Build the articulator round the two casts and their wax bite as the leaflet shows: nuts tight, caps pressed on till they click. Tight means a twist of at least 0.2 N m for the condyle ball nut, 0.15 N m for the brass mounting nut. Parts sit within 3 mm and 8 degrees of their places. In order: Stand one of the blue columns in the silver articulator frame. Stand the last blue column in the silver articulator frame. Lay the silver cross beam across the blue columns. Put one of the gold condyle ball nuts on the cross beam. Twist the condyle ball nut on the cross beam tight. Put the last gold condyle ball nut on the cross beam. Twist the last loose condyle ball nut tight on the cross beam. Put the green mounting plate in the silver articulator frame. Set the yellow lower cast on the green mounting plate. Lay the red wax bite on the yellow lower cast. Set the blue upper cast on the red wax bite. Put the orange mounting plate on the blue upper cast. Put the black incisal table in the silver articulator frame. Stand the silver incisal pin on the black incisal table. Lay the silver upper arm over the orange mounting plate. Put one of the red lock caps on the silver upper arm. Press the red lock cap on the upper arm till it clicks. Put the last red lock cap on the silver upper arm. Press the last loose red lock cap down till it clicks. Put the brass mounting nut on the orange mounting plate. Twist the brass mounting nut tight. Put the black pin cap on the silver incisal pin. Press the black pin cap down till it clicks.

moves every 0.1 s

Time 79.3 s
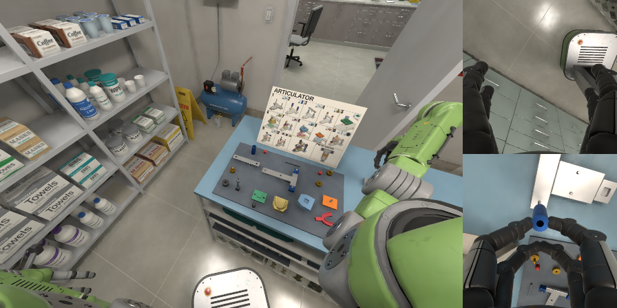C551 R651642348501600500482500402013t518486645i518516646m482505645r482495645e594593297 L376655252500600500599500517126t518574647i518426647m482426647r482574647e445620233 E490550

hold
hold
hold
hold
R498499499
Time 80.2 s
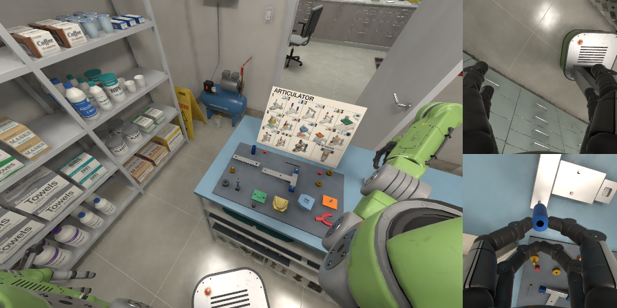C551 R650643348502600500482500402013t518486645i518516646m482505645r482495645e594594296 L376655251500600500599500517126t518574647i518426647m482426647r482574647e445620233 E490550

R499506499
R499515499
R498523498
R499527498
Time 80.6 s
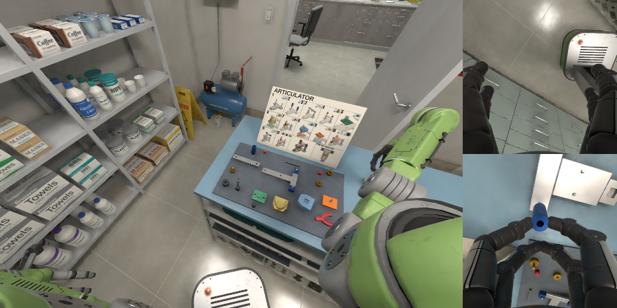C551 R650649349502600500482500402013t518486645i518515646m482505645r482495645e593597296 L376655252500600500599500517126t518574647i518426647m482426647r482574647e445620233 E490550

R499526498i500459475
R498522498
R497514498
R497508498
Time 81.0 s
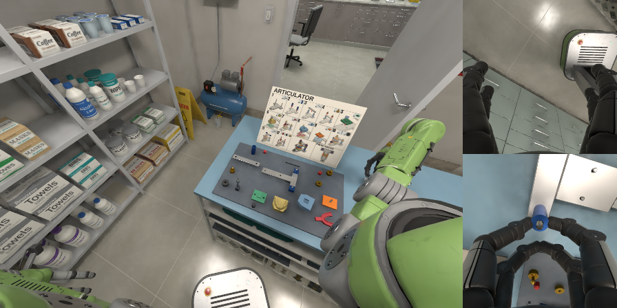C551 R650658348502600500482500402013t519486645i518515646m482505645r482495645e593602296 L376655251500600500599500517126t518574647i518426647m482426647r482574647e445620233 E490550

R498504498
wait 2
Rt500523488i500468483m500469480r500531480
Rt500508497i500488496m500488495r500512495
Rt500499500i500500501m500501500r500499500
